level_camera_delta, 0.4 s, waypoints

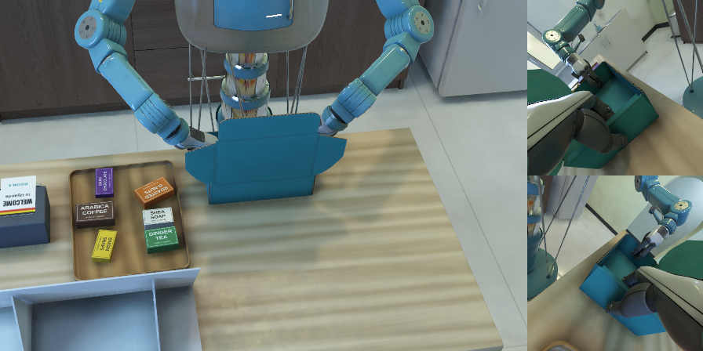R -79 1390 1321, 0 100 0, 99 0 13, 10, tips 15 46 125, 21 69 124, 5 71 123. L 163 1381 1355, 1 100 0, 99 0 16, 9, tips 15 -32 125, 21 -56 125, 3 -56 125. Base. Camera 2222, 4 73 68, 100 -5 0

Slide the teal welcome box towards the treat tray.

R504419499501502500521t501485498i500511500m500511501 L501425502500500501516t501507499i500487500m500488500
